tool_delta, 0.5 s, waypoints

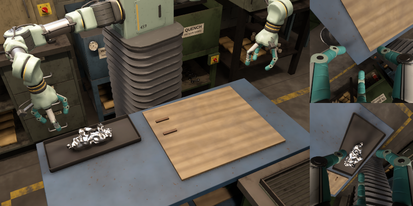R -391 748 814, 12 99 5, -41 0 91, 78, tips 0 -47 147, 41 23 147, -41 24 147. L 420 739 1138, -24 97 -10, -89 -26 -37, 84, tips 0 50 147, 43 -25 147, -43 -25 147. Camera 921, -2 64 77, 100 4 0

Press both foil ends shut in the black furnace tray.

R500504480500507500564t500467500i531518499m469518499 L500500500500500500501t500500500i500499500m500500500
